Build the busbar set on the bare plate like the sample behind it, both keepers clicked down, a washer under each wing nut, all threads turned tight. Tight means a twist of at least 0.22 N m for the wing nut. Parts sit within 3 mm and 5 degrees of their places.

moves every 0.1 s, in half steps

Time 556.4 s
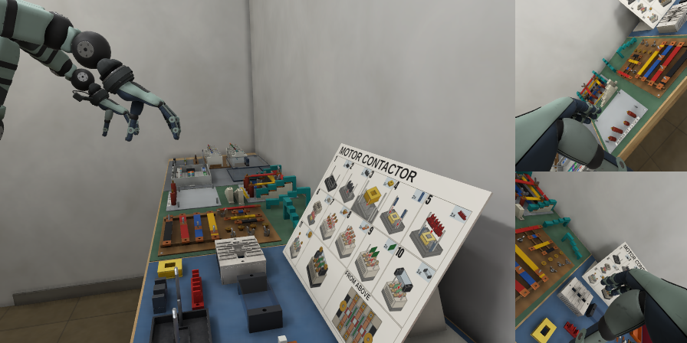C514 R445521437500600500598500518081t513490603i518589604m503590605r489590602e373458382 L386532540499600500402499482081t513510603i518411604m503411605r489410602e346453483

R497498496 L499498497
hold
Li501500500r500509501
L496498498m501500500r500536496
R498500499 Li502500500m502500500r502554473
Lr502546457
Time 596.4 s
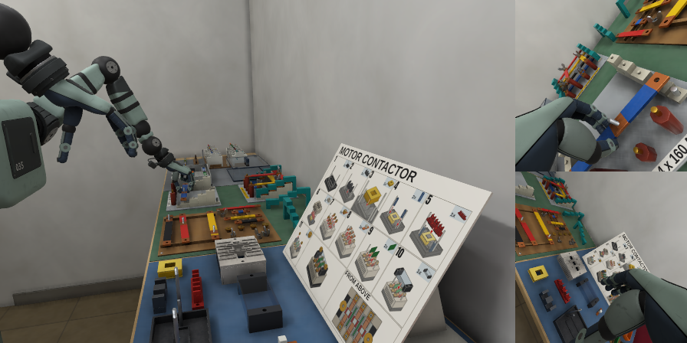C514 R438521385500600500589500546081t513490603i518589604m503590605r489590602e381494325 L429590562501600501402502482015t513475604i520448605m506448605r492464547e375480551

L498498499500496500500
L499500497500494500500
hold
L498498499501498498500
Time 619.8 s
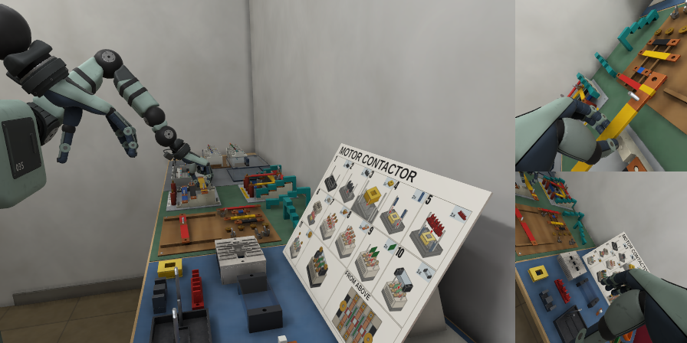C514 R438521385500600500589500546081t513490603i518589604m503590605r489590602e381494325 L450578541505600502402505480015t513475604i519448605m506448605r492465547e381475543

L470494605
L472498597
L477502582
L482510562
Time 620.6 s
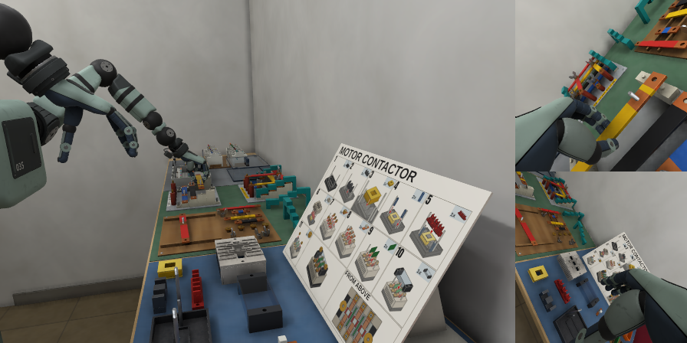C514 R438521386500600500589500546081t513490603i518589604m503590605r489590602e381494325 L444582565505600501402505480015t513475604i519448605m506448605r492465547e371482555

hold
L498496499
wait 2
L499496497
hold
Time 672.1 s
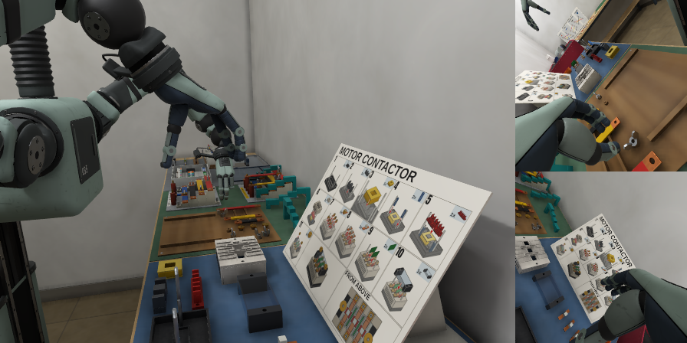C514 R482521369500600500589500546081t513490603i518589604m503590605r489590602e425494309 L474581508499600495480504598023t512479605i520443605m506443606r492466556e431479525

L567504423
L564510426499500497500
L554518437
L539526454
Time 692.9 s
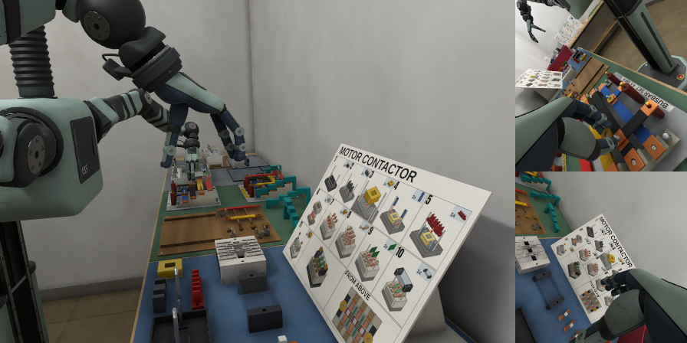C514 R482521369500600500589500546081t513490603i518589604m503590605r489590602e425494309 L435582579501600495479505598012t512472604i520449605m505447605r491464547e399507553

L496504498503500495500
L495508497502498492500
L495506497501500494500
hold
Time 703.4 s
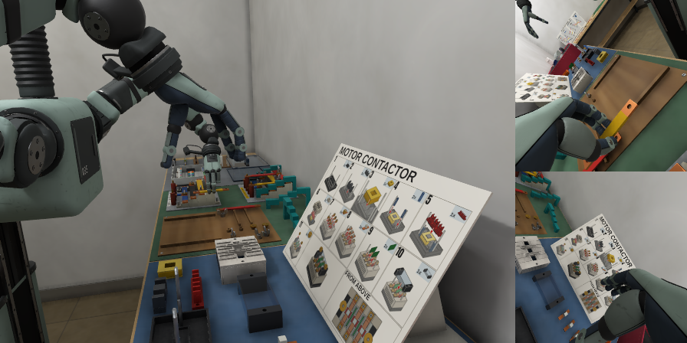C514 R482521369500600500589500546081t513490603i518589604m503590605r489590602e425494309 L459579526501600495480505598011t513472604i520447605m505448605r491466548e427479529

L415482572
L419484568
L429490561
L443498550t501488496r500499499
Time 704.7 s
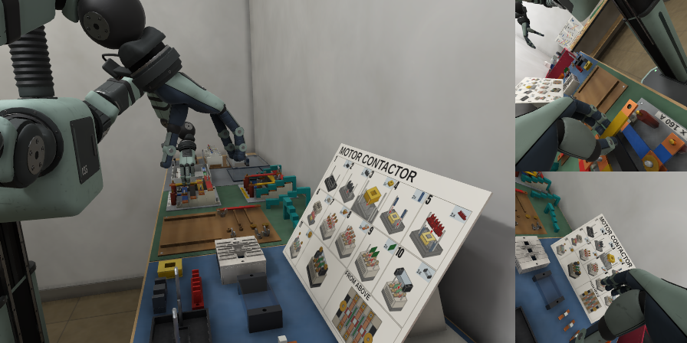C514 R482521369500600500589500546081t513490603i518589604m503590605r489590602e425494309 L436579547501600495480505598011t513472604i520448605m505448605r491464547e416481538

hold
L499498497
hold
hold
L496504498502504496500
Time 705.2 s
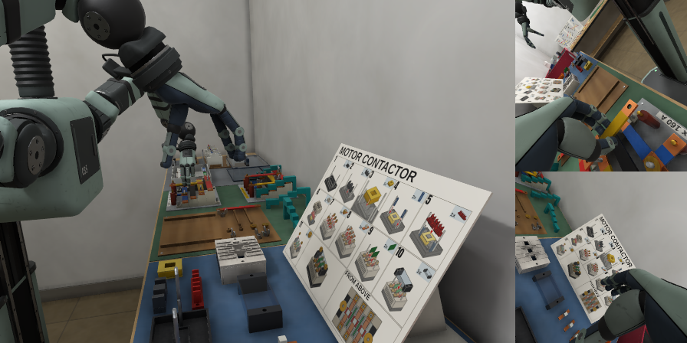C514 R482521369500600500589500546081t513490603i518589604m503590605r489590602e425494309 L436579546501600495480505598011t513472604i520448605m505448605r491464547e416481538

L496510498501508494500
L496508498500506496500
hold
hold
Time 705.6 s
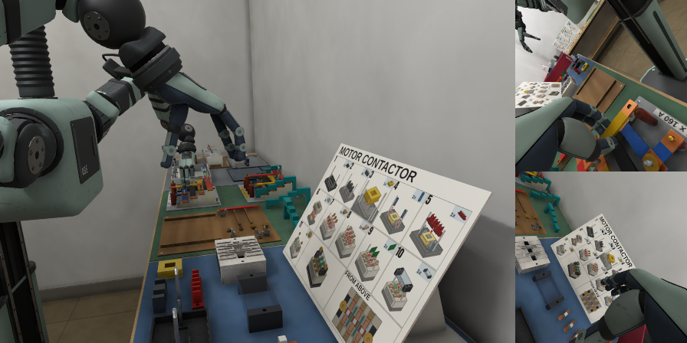C514 R482521369500600500589500546081t513490603i518589604m503590605r489590602e425494309 L436581546504600495484505599011t513472604i520448605m505448605r491464547e417482538

hold
L498498499503500499500
hold
L498500499502502501500
L498504499
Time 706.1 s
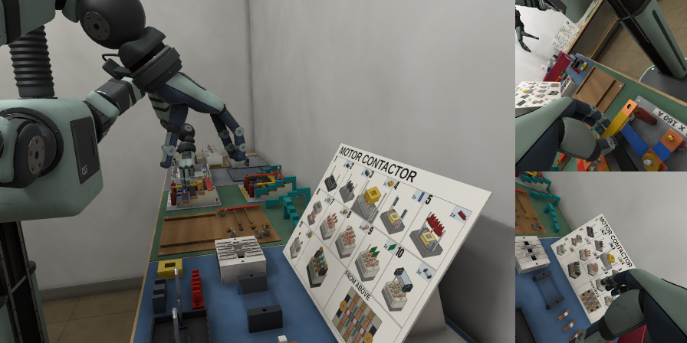C514 R482521369500600500589500546081t513490603i518589604m503590605r489590602e425494309 L436581546504600496484504599011t513472604i520448605m505448605r491464547e418482538

L498506499
L498508499
hold
L498502499
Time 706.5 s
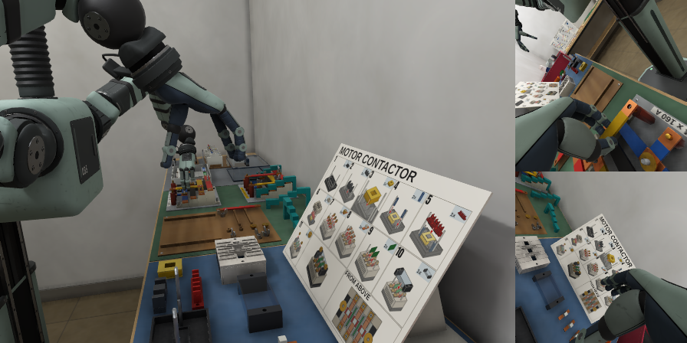C514 R482521369500600500589500546081t513490603i518589604m503590605r489590602e425494309 L436582546503600496485504599011t513472604i520448605m505448605r491464547e418483538

hold
Lt500488496
hold
L498500499
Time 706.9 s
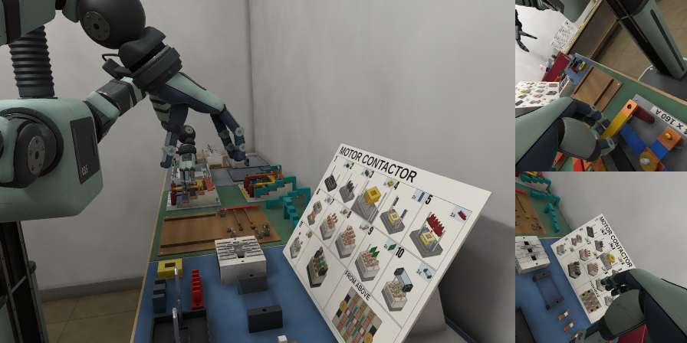C514 R482521369500600500589500546081t513490603i518589604m503590605r489590602e425494309 L436583546503600496485504599011t513472604i520448605m505448605r491464547e418483538

L499504497502500501500
L499508497
L498508499
L498508499
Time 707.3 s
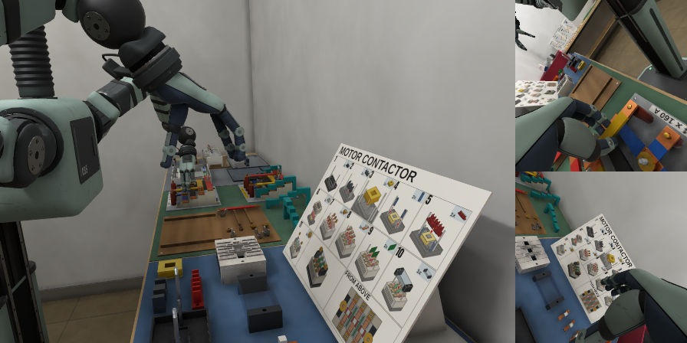C514 R482521369500600500589500546081t513490603i518589604m503590605r489590602e425494309 L436584546503600497485503599012t513472604i520448605m505448605r491464547e419484538

L498508499
L496506498
L496506498
L498506499
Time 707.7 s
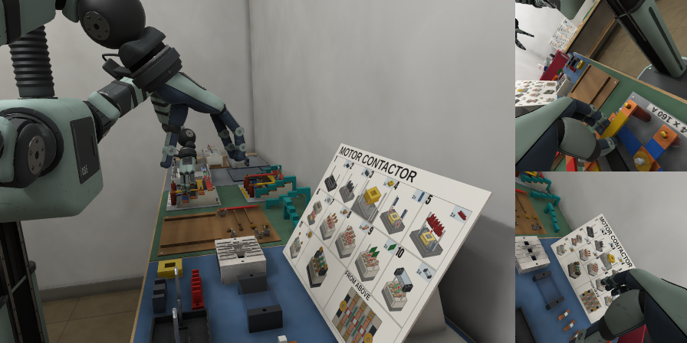C514 R482521369500600500589500546081t513490603i518589604m503590605r489590602e425494309 L436586546503600497485503599011t513472604i520448605m505449605r491464547e420485539

hold
L498498499
hold
hold
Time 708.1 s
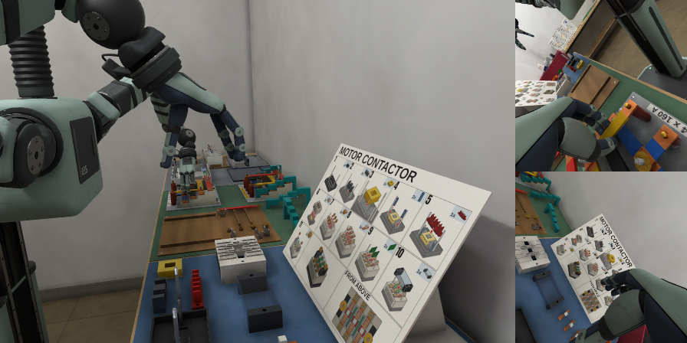C514 R482521369500600500589500546081t513490603i518589604m503590605r489590602e425494309 L436586546503600497485503599011t513472604i520448605m505449605r491464547e420485539

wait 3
Lt500493498i499503499m500504498
Lt500499500i500501500m500501500
Lt500501500i500499500m500499500
hold
Lt500501500i500499500m500499500
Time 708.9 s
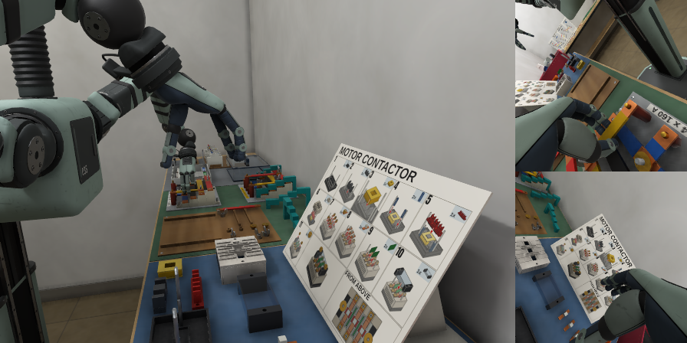C514 R482521369500600500589500546081t513490603i518589604m503590605r489590602e425494309 L436586546503600497485503599015t513474604i520447605m505447605r491464547e420485539

Li500498500m500499500
Lt500501500i500498500m500498500
hold
Li500501500
Lt500501500i500501500m500499500r500501504
L499488497t500502500i500500501
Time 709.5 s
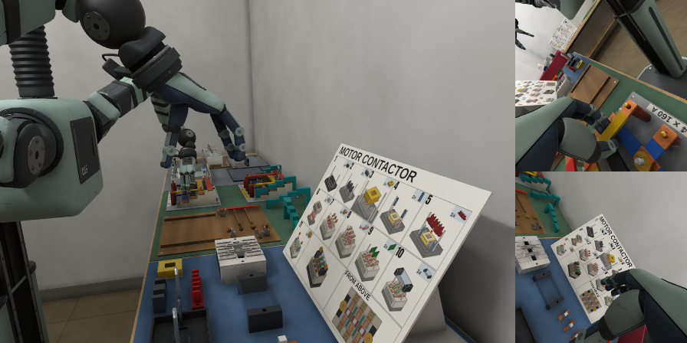C514 R482521369500600500589500546081t513490603i518589604m503590605r489590602e425494309 L436586546503600497485503599018t512476604i520446605m505445605r491464549e420485539

L500468496i500499500m500499500r500501504
L515460483r500501504
L539468454500498500500r500501504
L560482433r500501504
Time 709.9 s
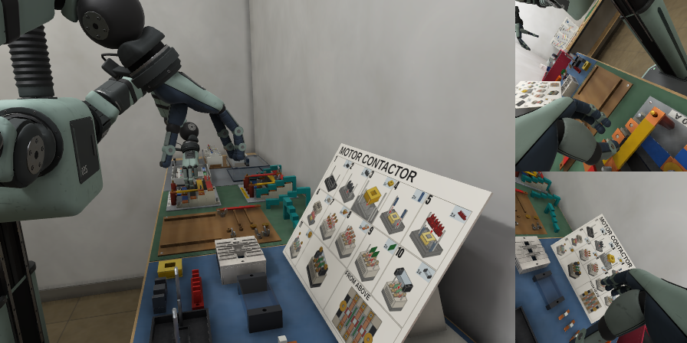C514 R482521369500600500589500546081t513490603i518589604m503590605r489590602e425494309 L442579540503600497484503599020t512477604i520445605m505444605r491466554e421480534

L569496424499498502500
L573504422
L572508423498498499500
L570508423498498499500
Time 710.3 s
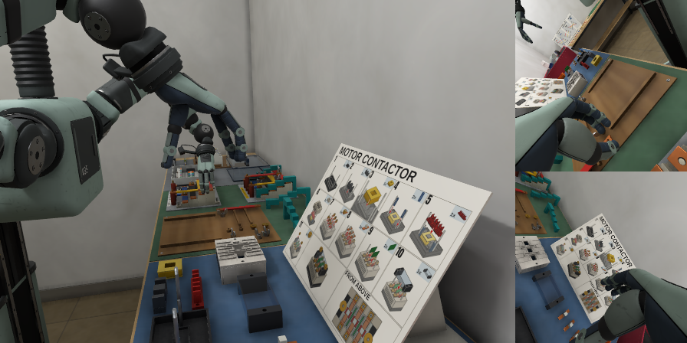C514 R482522369500600500589500546081t513490603i518589604m503590605r489590602e425494309 L457580524502600497483503598020t512477604i520445605m505444605r491466555e429478527

L570508423
L570506423500498500500
L570506423500496500500
L572506423
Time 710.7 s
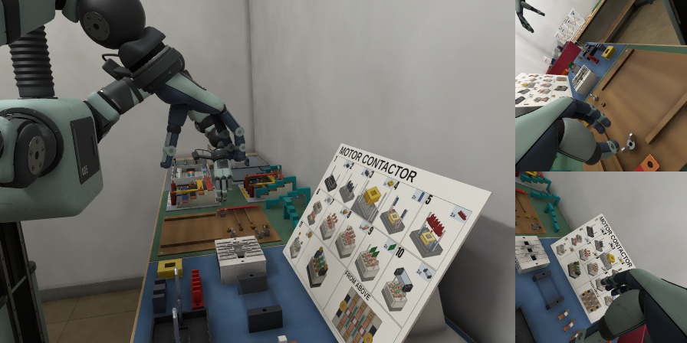C514 R482521369500600500589500546081t513490603i518589604m503590605r489590602e425494309 L472582507501600497481503598020t512477604i520445605m505444605r491466555e437479519

L570506423
L569508424498498499500
L566508425
L560512433500498500500
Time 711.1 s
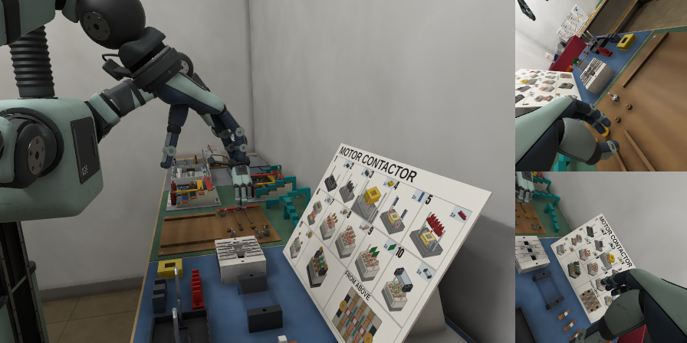C514 R482521369500600500589500546081t513490603i518589604m503590605r489590602e425494309 L487584491501600496480504598020t512477604i520445605m505444605r491466555e444483512

L551516444500498500500
L538520458
L523524475
L510522487
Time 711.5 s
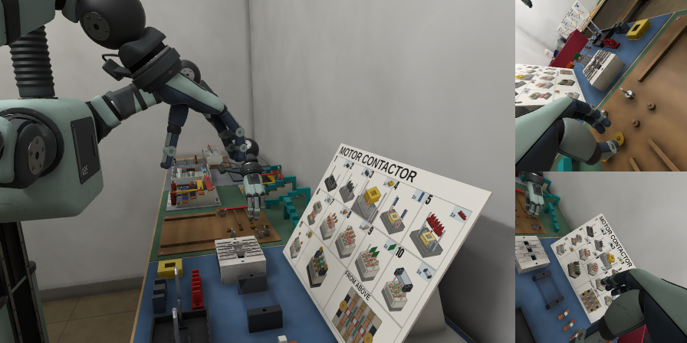C514 R482522369500600500589500546081t513490603i518589604m503590605r489590602e425494309 L495589483500600497480503598020t512477604i520445605m505444605r491466555e449489507

hold
hold
hold
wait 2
L496500503
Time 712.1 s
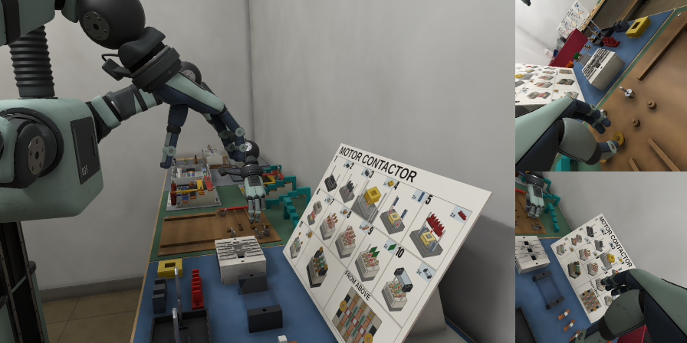C514 R482521369500600500589500546081t513490603i518589604m503590605r489590602e425494309 L495590483501600497480504598020t512477604i520445605m505444605r491466555e450490507

L496500505
hold
hold
hold
L500510500t500503500i500497500m500497500
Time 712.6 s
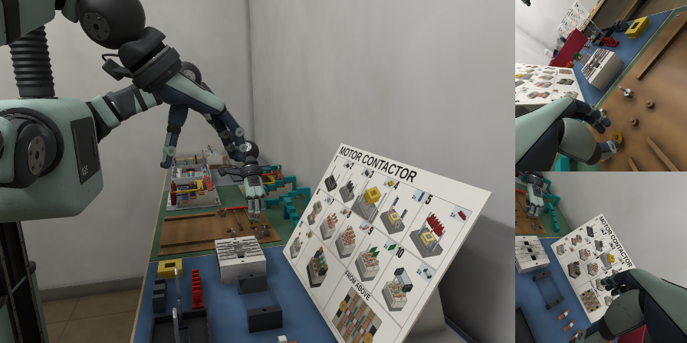C514 R482521369500600500589500546081t513490603i518589604m503590605r489590602e425494309 L495590483501600496480504598020t512477604i520445605m505444605r491466555e450490507

L500522500
L500526500
L499520502
L497512501
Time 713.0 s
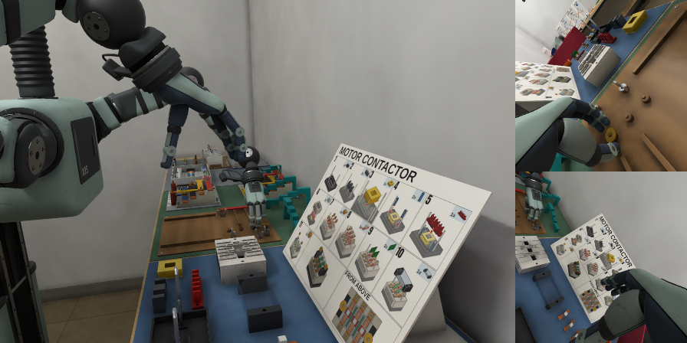C514 R482522369500600500589500546081t513490603i518589604m503590605r489590602e425494309 L495595483501600496480504598026t512480604i520442605m505442605r491466555e452494508

hold
hold
hold
Lt501497500i500501500m500502500
Lt501494500i500504500m500505500
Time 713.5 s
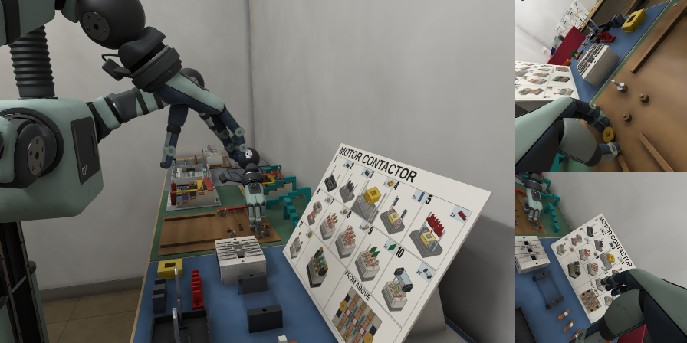C514 R482521369500600500589500546081t513490603i518589604m503590605r489590602e425494309 L495595483501600496480504598024t512479604i520442605m505442605r491466555e452495508

hold
Lt500495500i500504500m500505500
Lt500496500i500504500m500505500
Lt499500500i500504500m500505500
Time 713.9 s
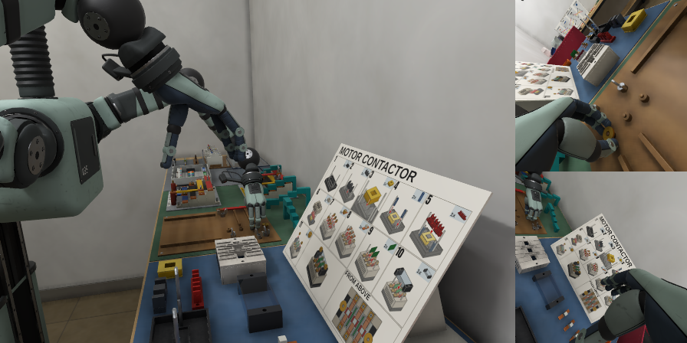C514 R482521369500600500589500546081t513490603i518589604m503590605r489590602e425494309 L495595483501600496480504598015t513475605i520447605m505448606r491466555e452494508

Lt500499500i499500500m500501500
Lt500492497i499502499m500502498r500500499
Lt501485495i499504498m500504497r500500497
Lt502483494i499507498m500506497
